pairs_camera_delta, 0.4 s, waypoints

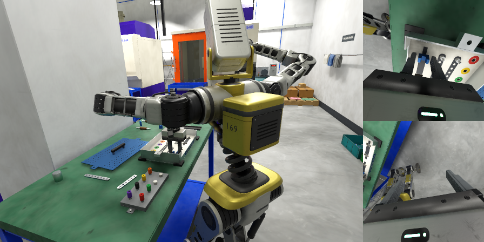R 361 -208 1060, 5 95 32, 86 -20 46, 110. L -31 157 931, 5 95 32, -94 -6 34, 37. Base. Camera 478, -5 -95 -32

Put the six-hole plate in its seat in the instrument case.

R: position x=+1 y=+0 z=-1 | L: position x=-1 y=-13 z=-4 rotation rx=-0.1 ry=+0.0 rz=+0.1 grip=+2 | base forward=+0 left=+0 turn_left=+0.0
